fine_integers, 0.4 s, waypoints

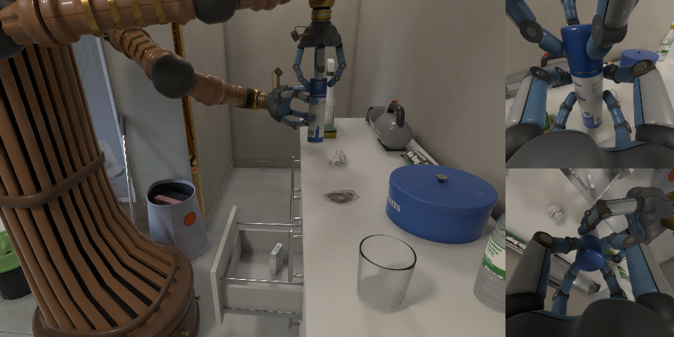R 766 203 695, 0 -1 -100, 0 100 -1, 54, tips 0 -35 177, 35 1 179, 0 39 180, -39 1 179. L 763 201 607, 93 -38 -5, -24 -69 68, 65, tips 0 43 176, 40 -14 175, 7 -42 176, -38 11 175. Camera 693 -839 869, -13 90 -42, 99 13 -4
76622,20268,69452,-5,31370,-83,5447,0,-3521,17747,3537,64,17854,-46,3886,17972,-3869,62,17924,76330,20084,60739,18328,3351,14901,6502,0,4297,17601,3990,-1405,17497,747,-4164,17580,-3850,1061,17489

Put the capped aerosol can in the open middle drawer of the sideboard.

76577,20224,69474,3,31432,4,7346,0,-4677,17856,4750,12,17858,5,4999,17848,-4981,-33,17849,76318,20194,60599,18335,3486,14801,5063,0,2553,16855,1468,-10,16369,-192,-1664,16563,-1493,-49,16409
